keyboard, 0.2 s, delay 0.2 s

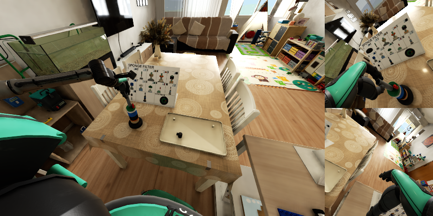R 487 136 165, 0 100 0, 39 0 92, 96, tips 15 -12 123, 21 106 124, 4 106 125, -13 107 122, -28 104 102. L -201 356 459, 0 100 6, 2 6 -100, 11, tips 15 -33 124, 23 -59 125, 7 -60 125, -10 -42 56, -22 -42 51. Base. Head 23 42. Camera 612, -2 71 71, 100 2 0

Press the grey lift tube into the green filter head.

L> d1 f1 w2 x11
